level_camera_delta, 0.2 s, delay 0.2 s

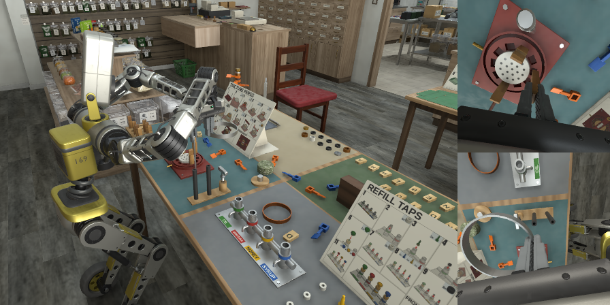R -72 519 1104, 0 100 0, -79 0 -62, 3. L -167 705 1419, 5 100 -5, 66 0 75, 8. Base. Camera 817, 0 48 88, 100 0 0

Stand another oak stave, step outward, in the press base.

R500500500500500500498 L500505499500500500492
